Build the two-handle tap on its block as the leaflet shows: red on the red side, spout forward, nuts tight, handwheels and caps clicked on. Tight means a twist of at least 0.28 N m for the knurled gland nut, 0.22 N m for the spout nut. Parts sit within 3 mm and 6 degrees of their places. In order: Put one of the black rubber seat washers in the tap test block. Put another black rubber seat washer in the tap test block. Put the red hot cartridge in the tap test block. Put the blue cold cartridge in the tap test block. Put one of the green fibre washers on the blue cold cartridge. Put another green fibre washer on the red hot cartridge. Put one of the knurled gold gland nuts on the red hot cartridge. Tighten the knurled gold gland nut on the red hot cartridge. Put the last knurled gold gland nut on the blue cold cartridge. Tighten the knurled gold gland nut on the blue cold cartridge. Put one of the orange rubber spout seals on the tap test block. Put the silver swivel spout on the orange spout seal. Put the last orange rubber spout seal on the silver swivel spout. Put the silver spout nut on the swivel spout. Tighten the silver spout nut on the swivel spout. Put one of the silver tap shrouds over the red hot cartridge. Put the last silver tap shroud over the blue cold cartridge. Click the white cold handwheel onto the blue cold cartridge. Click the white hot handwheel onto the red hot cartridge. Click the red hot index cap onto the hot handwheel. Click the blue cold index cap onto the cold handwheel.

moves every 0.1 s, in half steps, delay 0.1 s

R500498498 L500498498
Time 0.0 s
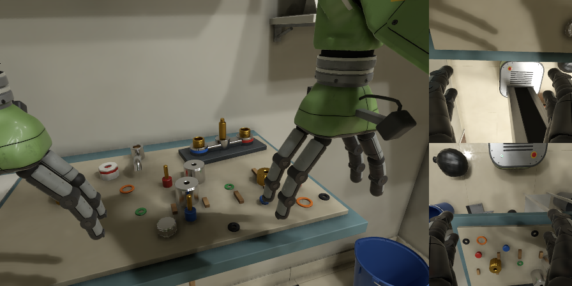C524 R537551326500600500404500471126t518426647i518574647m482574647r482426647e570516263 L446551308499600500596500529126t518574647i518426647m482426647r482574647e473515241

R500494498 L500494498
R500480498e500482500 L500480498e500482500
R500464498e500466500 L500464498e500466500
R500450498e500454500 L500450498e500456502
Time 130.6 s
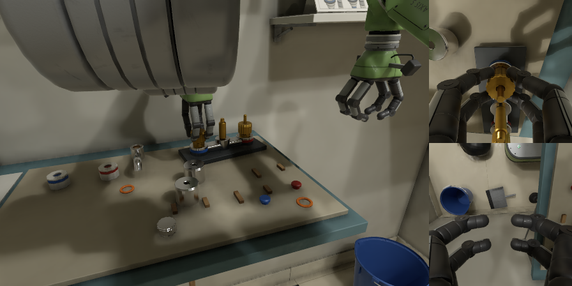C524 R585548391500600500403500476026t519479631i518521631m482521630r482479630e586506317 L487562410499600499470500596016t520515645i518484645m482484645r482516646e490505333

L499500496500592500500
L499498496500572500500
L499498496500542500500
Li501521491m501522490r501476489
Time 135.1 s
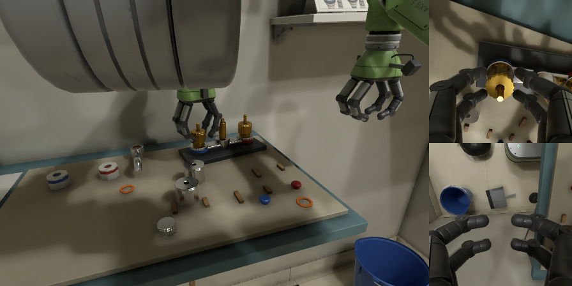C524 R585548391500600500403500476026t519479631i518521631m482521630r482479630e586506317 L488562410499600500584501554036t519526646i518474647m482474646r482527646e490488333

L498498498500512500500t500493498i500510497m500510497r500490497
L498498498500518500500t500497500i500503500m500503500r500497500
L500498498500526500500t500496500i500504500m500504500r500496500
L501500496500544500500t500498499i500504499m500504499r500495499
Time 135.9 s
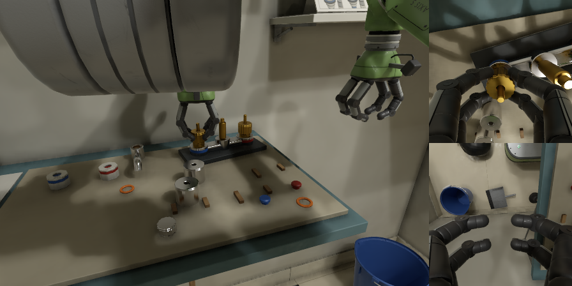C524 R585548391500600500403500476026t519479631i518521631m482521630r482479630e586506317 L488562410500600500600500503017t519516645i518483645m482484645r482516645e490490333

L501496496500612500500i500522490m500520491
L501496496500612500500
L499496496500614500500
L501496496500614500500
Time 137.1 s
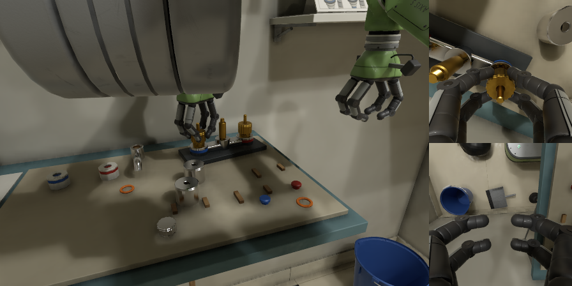C524 R585548391500600500403500476026t519479631i518521631m482521630r482479630e586506317 L487563410501600500424500435016t519516645i518484645m482484645r482516645e490499332

L501498494500612500500
L501498494500612500500
L499498494500612500500
L499498494500612500500
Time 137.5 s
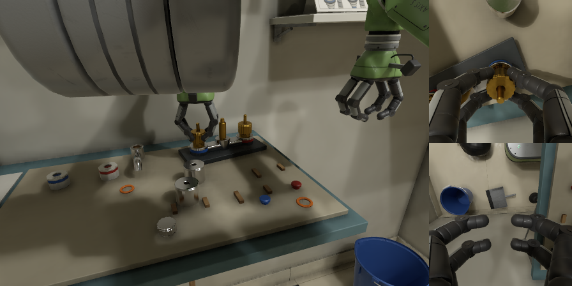C524 R585548391500600500403500476026t519479631i518521631m482521630r482479630e586506317 L487563410500600499401500513016t519516645i518484645m482484645r482516645e490502332

L499498494500612500500
L499498496500612500500
L499498496500612500500
L499498496500612500500
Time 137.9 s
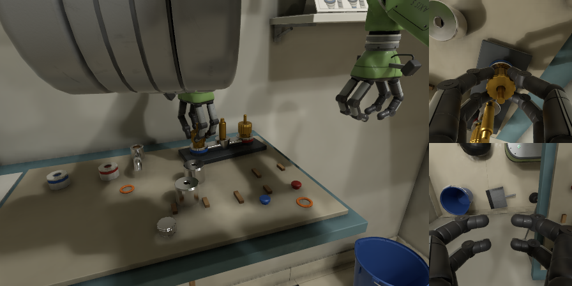C524 R585548391500600500403500476026t519479631i518521631m482521630r482479630e586506317 L487563410500600499442501582016t519516645i518484645m482485645r482516645e490505332

L499498496500610500500
L499498496500594500500
L498498498500572500500
L498498498500542500500
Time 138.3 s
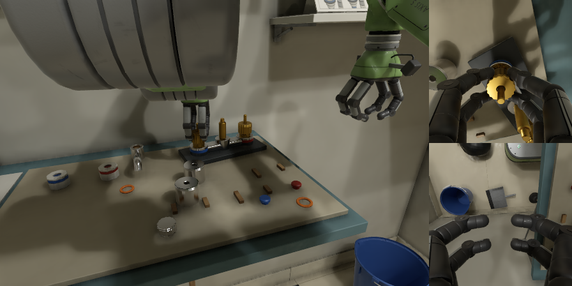C524 R585548391500600500403500476026t519479631i518521631m482521630r482479630e586506317 L487563410499600500516501599016t519516645i518484645m482485645r482516645e490507333

hold
hold
hold
L499498496500496500500t500493497i500511496m500510496r500489496
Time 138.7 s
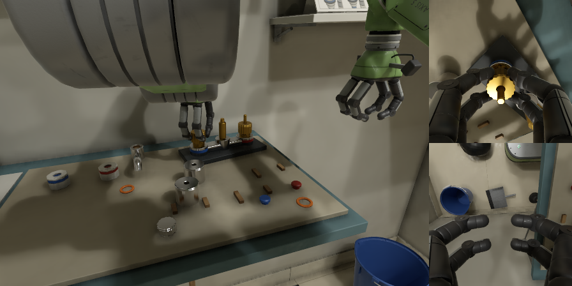C524 R585548391500600500403500476026t519479631i518521631m482521630r482479630e586506317 L488563410499600500534501594016t519516645i518484645m482485645r482516645e490508333

L499498496500494500500t501500500i500501500m500501500r500499500
L498498498500490500500t500501500i500499500m500499500r500501500
L498498498500482500500t499501500i500499500m500499500r500501500
L498498498500462500500t499501500i500498500m500498500r500501500
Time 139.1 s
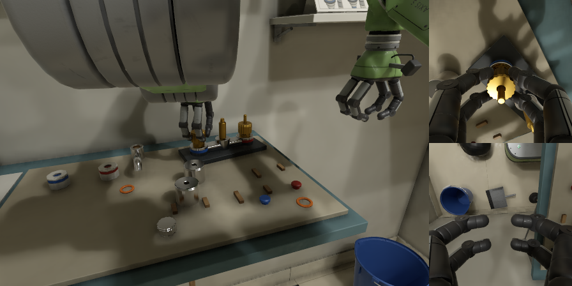C524 R585548391500600500403500476026t519479631i518521631m482521630r482479630e586506317 L488563410499600500530501595019t520518646i518483646m482483645r482518646e490508333

L498500498500440500500t500502500i500498500m500498500r500502500
L498500498500414500500t500506500i500493500m500493500r500507500
L500498498500396500500t499508500i500491500m500492500r500508500
L500498498500388500500t499505501i500493501m500493501
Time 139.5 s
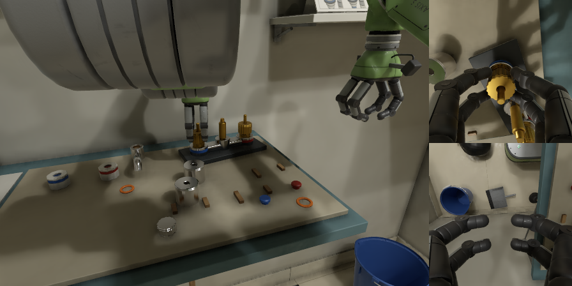C524 R585548391500600500403500476026t519479631i518521631m482521630r482479630e586506317 L487563410499600499488501599026t519521646i518479646m482479646r482521646e489506333

L500498498500386500500i500497501m500497501r500502501
L500498498500386500500
L500498498500386500500
L501498496500386500500
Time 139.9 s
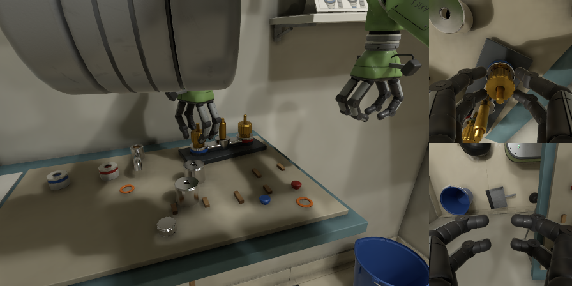C524 R585548391500600500403500476026t519479631i518521631m482521630r482479630e586506317 L487563410500600499418501557038t518526647i518473647m482473646r482527647e489503333

L498498498500386500500
L499498496500388500500
L498498498500386500500
L501498496500386500500e500490502
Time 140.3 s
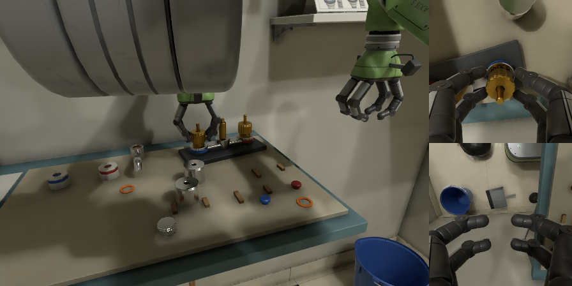C524 R585548391500600500403500476026t519479631i518521631m482521630r482479630e586506317 L487563410501600499403500478037t518526647i518473647m482473646r482526647e489499332

L500496498500386500500
L500498498500386500500
L498498498500386500500
L498498498500386500500
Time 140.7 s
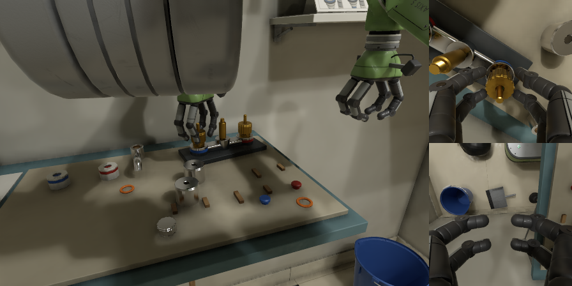C524 R585548391500600500403500476026t519479631i518521631m482521630r482479630e586506317 L487563409501600500452500412037t518526647i518473647m482473646r482526647e490496332

L500498498500386500500
L501500496500386500500
L499500496502388500500
L499500496500386500500
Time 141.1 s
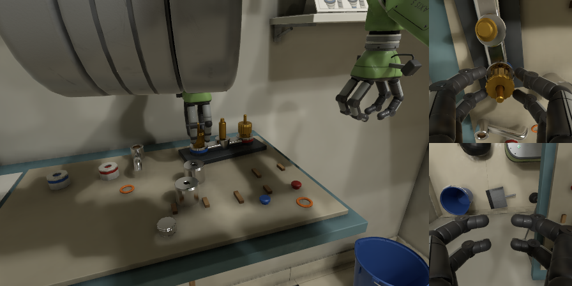C524 R585548391500600500403500476026t519479631i518521631m482521630r482479630e586506317 L488563409501600500534500406037t518526647i518473647m482473646r482526647e490492333

L500498498500386500500
L500496498500386500500
L498498498500386500500
L498496500500386500500
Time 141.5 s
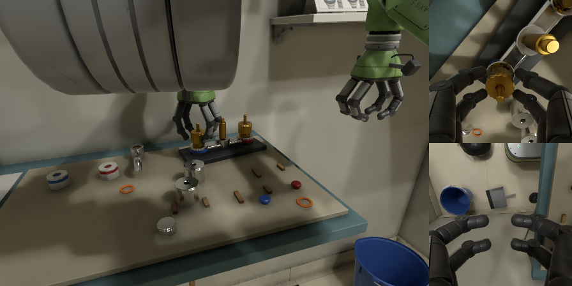C524 R585548391500600500403500476026t519479631i518521631m482521630r482479630e586506317 L488563409500600500593500462037t518526647i518473647m482473646r482526647e490488333

L500498498500390500500
L501498496500406502500
L499500496500428502500
L498498498500458500500
